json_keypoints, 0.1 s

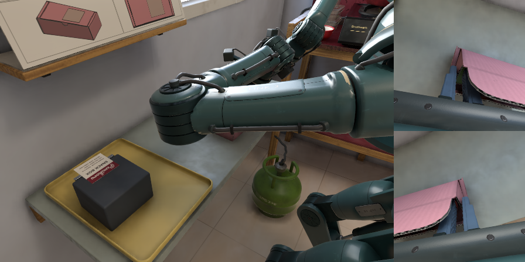R 437 -103 108, 57 2 -82, -2 -100 -4, 12. L 432 77 107, 57 2 -82, 9 -100 4, 12. Base. Camera 68 621 475, 54 -61 -58, -76 -65 -2
{"right": {"points": [367.6, -105.4, 206.7, 436.9, -87.1, 109.1, 436.2, -119.1, 107.9]}, "left": {"points": [363.5, 75.0, 205.0, 433.5, 61.4, 107.1, 430.6, 93.2, 105.9]}, "base": [0.0, 0.0, 0.000]}

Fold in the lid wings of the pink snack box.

{"right": {"points": [366.0, -105.1, 208.6, 435.3, -86.8, 111.1, 434.6, -118.6, 109.9]}, "left": {"points": [362.2, 74.7, 207.0, 432.1, 61.2, 109.1, 429.2, 92.8, 107.9]}}
